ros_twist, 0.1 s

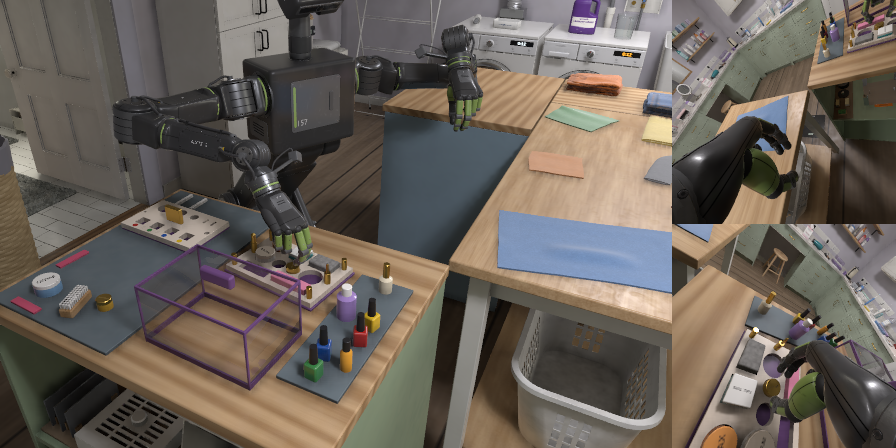R 507 -333 62, 0 0 -100, 99 13 0, 35, tips 14 21 124, 24 72 125, 6 72 126, -10 40 65, -21 39 59. L 400 250 204, 1 0 -100, -91 42 -1, 32, tips 15 -23 124, 24 -70 125, 7 -70 125, -10 -41 66, -21 -39 60. Base. Camera 1352 -825 698, -70 50 -50, 58 82 1

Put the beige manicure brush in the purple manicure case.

right_twist: {linear: {x: 0.005, y: 0.001, z: 0.012}, angular: {x: 0.00, y: 0.00, z: 0.00}}
right_gripper: {position: 0.036}
right_thumb: {thumb_x: 0.000, thumb_y: 0.000, thumb_z: 0.000}
right_index: {index_x: 0.000, index_y: 0.000, index_z: 0.000}
right_middle: {middle_x: 0.000, middle_y: 0.000, middle_z: 0.000}
right_ring: {ring_x: 0.000, ring_y: 0.000, ring_z: 0.000}
right_little: {little_x: 0.000, little_y: 0.000, little_z: 0.000}
left_twist: {linear: {x: 0.000, y: 0.000, z: 0.000}, angular: {x: 0.00, y: 0.00, z: 0.00}}
left_gripper: {position: 0.032}
left_thumb: {thumb_x: 0.000, thumb_y: 0.000, thumb_z: 0.000}
left_index: {index_x: 0.000, index_y: 0.000, index_z: 0.000}
left_middle: {middle_x: 0.000, middle_y: 0.000, middle_z: 0.000}
left_ring: {ring_x: 0.000, ring_y: 0.000, ring_z: 0.000}
left_little: {little_x: 0.000, little_y: 0.000, little_z: 0.000}
cmd_vel: {linear: {x: 0.000, y: 0.000}, angular: {z: 0.00}}
